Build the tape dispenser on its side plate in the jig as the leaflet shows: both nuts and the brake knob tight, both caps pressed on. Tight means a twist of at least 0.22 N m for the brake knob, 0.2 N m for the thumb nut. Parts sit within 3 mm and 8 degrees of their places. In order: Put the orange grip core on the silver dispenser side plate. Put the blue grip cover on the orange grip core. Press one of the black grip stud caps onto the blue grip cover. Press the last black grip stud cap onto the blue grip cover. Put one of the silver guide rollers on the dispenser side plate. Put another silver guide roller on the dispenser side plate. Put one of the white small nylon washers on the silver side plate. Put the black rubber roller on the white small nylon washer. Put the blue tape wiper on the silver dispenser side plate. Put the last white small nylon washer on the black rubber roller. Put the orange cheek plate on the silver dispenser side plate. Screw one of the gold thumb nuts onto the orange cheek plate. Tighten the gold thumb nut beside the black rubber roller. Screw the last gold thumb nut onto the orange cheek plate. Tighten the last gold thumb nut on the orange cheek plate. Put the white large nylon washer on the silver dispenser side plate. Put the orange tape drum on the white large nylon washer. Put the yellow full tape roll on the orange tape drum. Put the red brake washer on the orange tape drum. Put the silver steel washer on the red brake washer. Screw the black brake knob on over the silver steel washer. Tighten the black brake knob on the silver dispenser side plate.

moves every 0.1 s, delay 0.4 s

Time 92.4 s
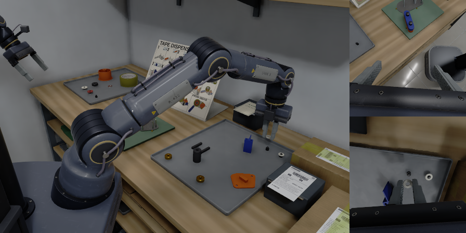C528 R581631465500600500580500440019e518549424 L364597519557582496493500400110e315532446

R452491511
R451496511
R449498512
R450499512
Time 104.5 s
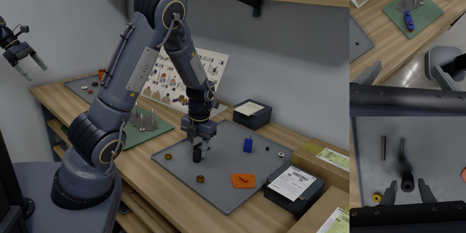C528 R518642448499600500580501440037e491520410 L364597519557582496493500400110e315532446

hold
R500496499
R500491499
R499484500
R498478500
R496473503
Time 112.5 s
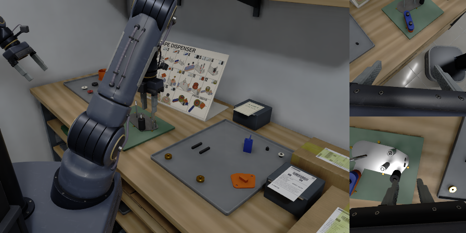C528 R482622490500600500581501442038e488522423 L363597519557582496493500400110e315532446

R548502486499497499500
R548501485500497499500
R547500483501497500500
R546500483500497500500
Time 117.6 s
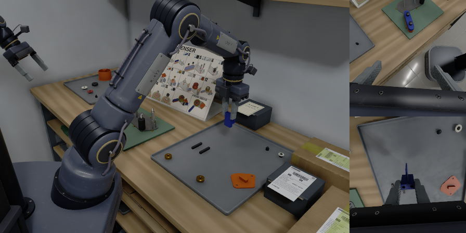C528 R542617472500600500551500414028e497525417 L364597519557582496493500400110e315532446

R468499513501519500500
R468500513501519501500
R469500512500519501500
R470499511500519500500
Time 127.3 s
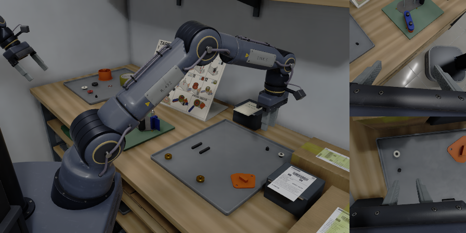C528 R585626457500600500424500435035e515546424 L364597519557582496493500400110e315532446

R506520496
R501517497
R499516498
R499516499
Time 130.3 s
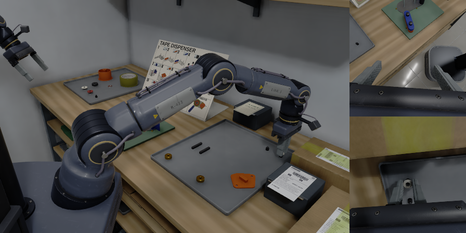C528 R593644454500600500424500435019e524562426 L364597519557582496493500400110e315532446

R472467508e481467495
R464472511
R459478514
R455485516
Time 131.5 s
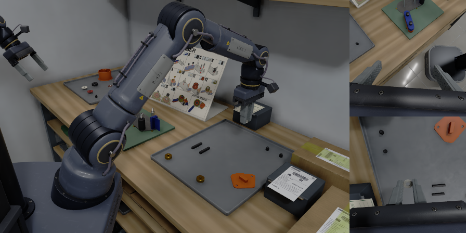C528 R553621467501600500424500435019e499528421 L364597519557582496493500400110e315532446

R451498515
R451498514
R450498514
R452498515
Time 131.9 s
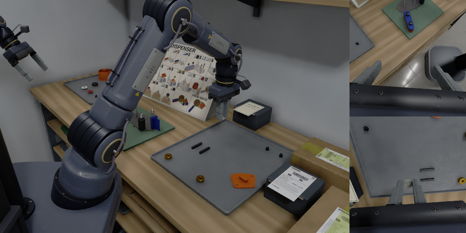C528 R533621474500600500424500435019e492523419 L364597519557582496493500400110e315532446

R453498516
R453498514e495498504
R453498513
R451499514
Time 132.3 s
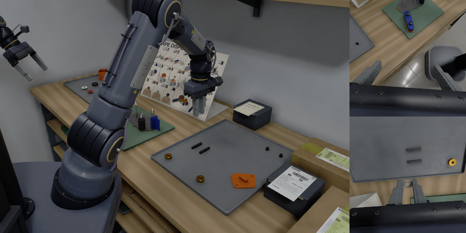C528 R513620480500600500424500435019e487520418 L364597519557582496493500400110e315532446

R450500515
R451500516
R453499515
R459499513
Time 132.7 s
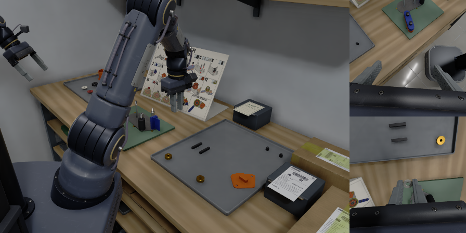C528 R494620487500600500424500435019e485519421 L364597519557582496493500400110e315532446

R465500511
R475504507
R484508504
R492510501
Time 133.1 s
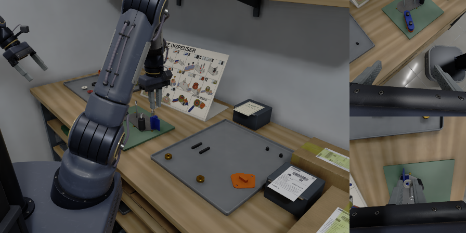C528 R474620493500600500424500435019e480520427 L363597519557582496493500400110e315532446

R497512499
R500511498
R500510498
R500507499
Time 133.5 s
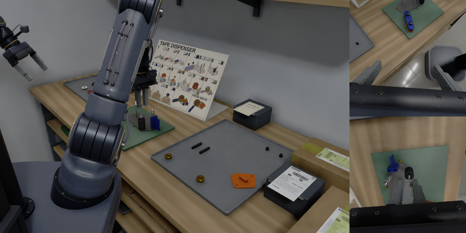C528 R467622496500600500424500435019e478521431 L363597519557582496493500400110e315532446

R500504500
hold
hold
hold
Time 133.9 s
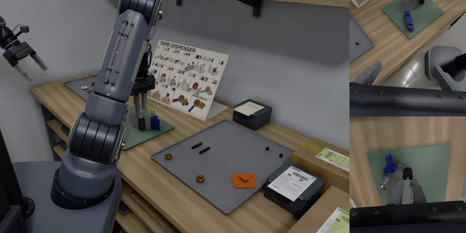C528 R466627496500600500424500435019e478522433 L363597519557582496493500400110e315532446

R500501499
R500502499
R501504499
R501505500
R501505500
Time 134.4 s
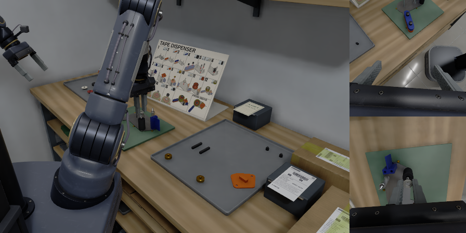C528 R466628496500600500424500435019e478522434 L363597519557582496493500400110e315532446

R500504499
R500504499
R500505499
R500505499
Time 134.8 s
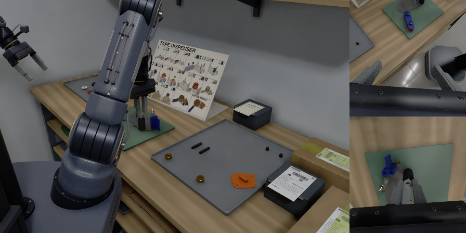C528 R466630496500600500424500435019e478523435 L363597519557582496493500400110e315532446

R500505499
R500504499e503504503
R501503499
hold
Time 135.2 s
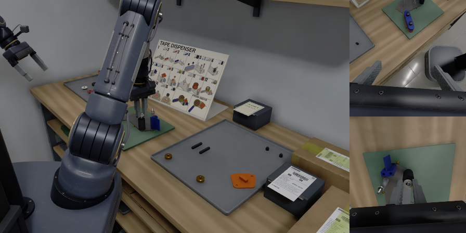C528 R466632496500600500424500435019e478524436 L363597519557582496493500400110e315532446

hold
hold
hold
R500499498
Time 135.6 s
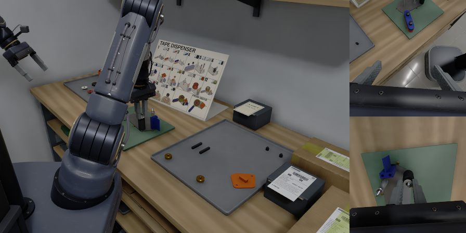C528 R466633496500600500424500435019e478524437 L363597519557582496493500400110e315532446

R499500498
hold
R500501498
R500502498
R500502498
R500502499
hold
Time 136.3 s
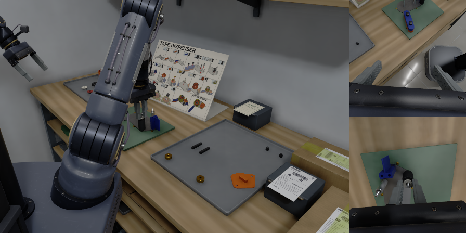C528 R466634496500600500424500435019e478524437 L363597519557582496493500400110e315532446

hold
hold
R500499498500500500515
R500499498500500500511
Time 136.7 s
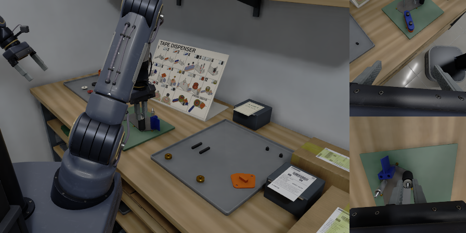C528 R466635496500600500424500435019e478525437 L363597519557582496493500400110e315532446

hold
hold
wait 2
R500498500
R500496500
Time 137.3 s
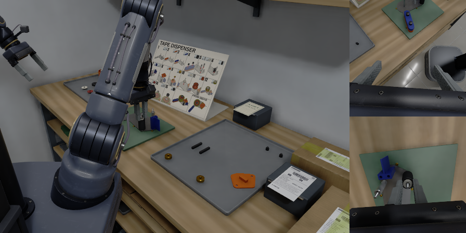C528 R466635495500600500424500435034e478525437 L363597519557582496493500400110e315532446

R501490499
R502484497
R507481493
R514481488
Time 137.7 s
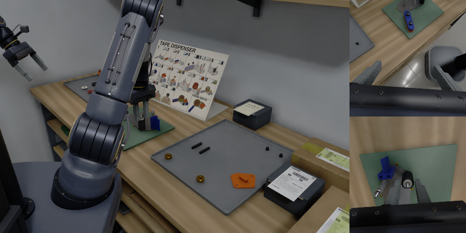C528 R466634496500600500424500435030e478524437 L363597519557582496493500400110e315532446

R523484481
R529488474
R534493470500501500500
R537496467
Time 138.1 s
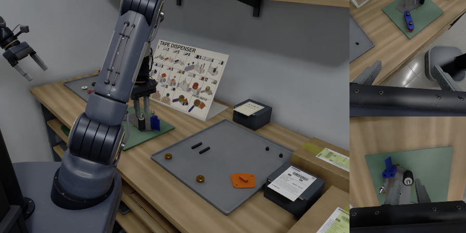C528 R470626492500600500424500435030e479521431 L363597519557582496493500400110e315532446

R537499469
R538501471500501500500
R538501471
R537501470
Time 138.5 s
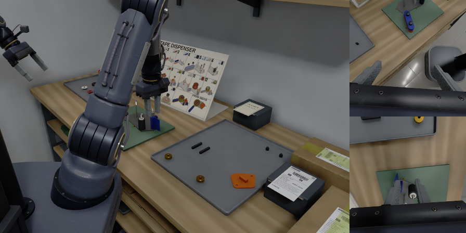C528 R483624481500600501423500436030e482518418 L363597519557582496493500400110e315532446

R535500469499501500500
R537500469
R538500469500501499503
R539500468500501499500
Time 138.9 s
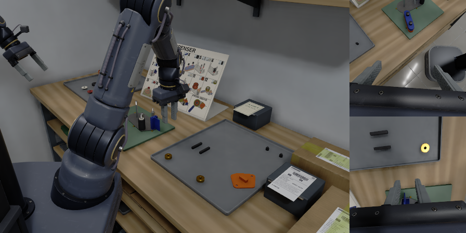C528 R500624468500600501423500436030e484517409 L363597519557582496493500400110e315532446

R538499468500501500500
R539499469500501500500
R539499468500501500503
R538499466500501499496
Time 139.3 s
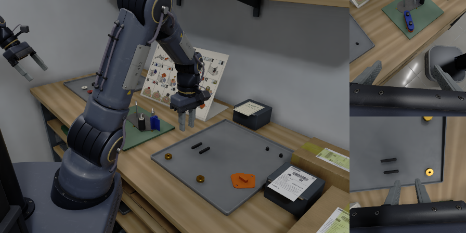C528 R513624457500600500422500438030e484516404 L364597519557582496493500400110e315532446

R537500464500501499495
R538500465500501500500
R537503466
R534507471500501500500
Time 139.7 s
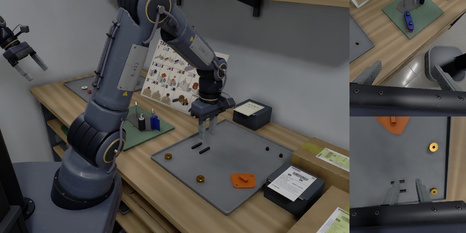C528 R529624443500600500421500439030e484516402 L364597519557582496493500400110e315532446

R528513475
R523520478
R518524482
R513525488
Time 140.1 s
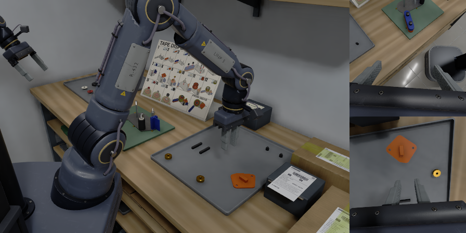C528 R546626428499600501420500440028e489518405 L364597519557582496493500400110e315532446

R507523493
R503519497e512508504
R500516499e510507503
R500516500e509507504
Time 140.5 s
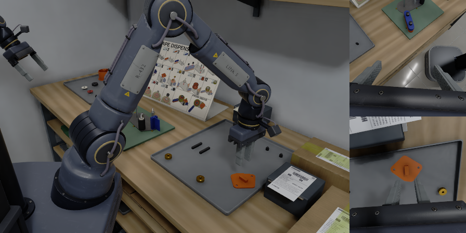C528 R553637422499600500420500440028e497524410 L364597519557582496493500400110e315532446

R500516500
R500513500
R499510500
R499506500
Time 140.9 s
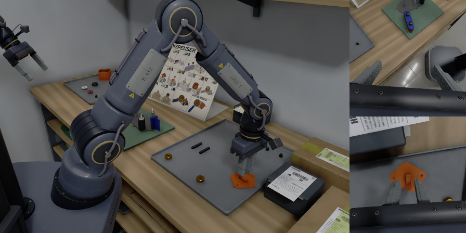C528 R553643422500600500420500440028e501527412 L364597519557582496493500400110e315532446

R499503499
hold
hold
hold
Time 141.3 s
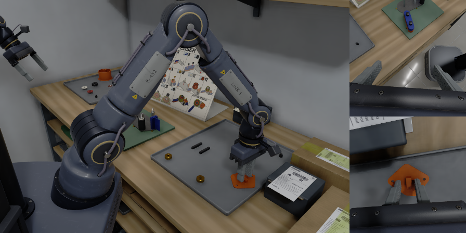C528 R553648422500600500420500440028e504529413 L364597519557582496493500400110e315532446

R499500499500500500492
R499500498500500500472
hold
hold
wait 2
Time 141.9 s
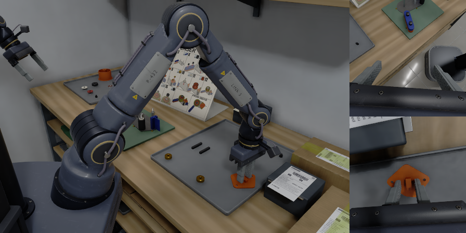C528 R553648422500600500420500440028e504530413 L364597519557582496493500400110e315532446

hold
hold
hold
R499496499
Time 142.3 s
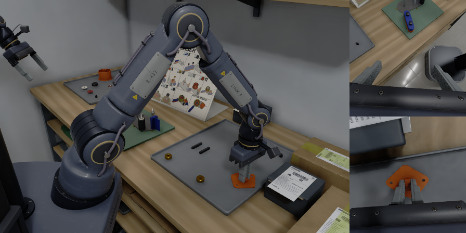C528 R553648422500600500420500440011e504530413 L364597519557582496493500400110e315532446

R499492499
R499486500500499500500
R498482501500497500500
R496478503500492500500
R494477506500486500500
R490478510500480500500
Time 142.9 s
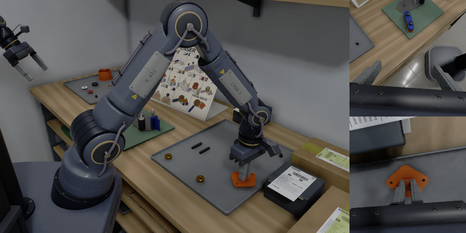C528 R553645422500600500421500439011e502528413 L364597519557582496493500400110e315532446

R486480512500476500500
R484480514500472500500
R484481515500472500500
R482484518500471500500
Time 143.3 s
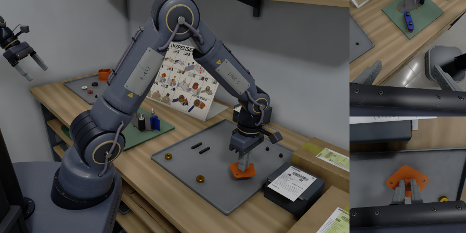C528 R550636425500600500437500423011e497523409 L364597519557582496493500400110e315532446

R479487519500470500500
R477491521500471500500
R474493524500471500500
R472494524500471501500
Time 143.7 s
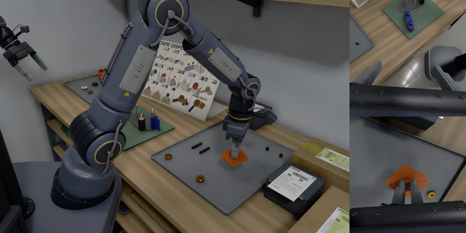C528 R544629432500600500468500405011e491519406 L364597519557582496493500400110e315532446

R471494524500470501500
R471494524500470500500
R472494525501470500500
R473495526501470500500
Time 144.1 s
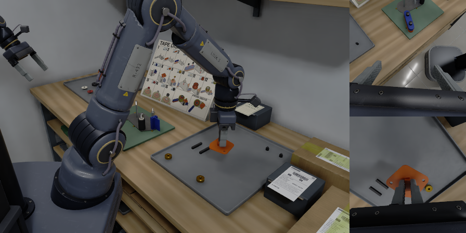C528 R532626443500600500516500401011e487517404 L364597519557582496493500400110e315532446

R473496526500470500500
R473497526500471500500
R472497527500471501500
R472497527500470501500
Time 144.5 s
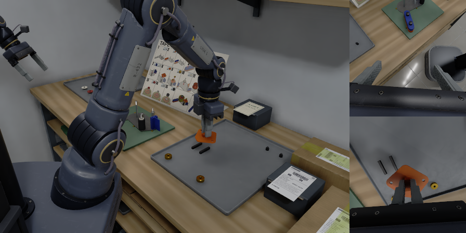C528 R522624452500600500552500415011e486516403 L364597519557582496493500400110e315532446

R473496526500470500500
R474496525501471500500
R474496526501470500500
R474496525500470500500
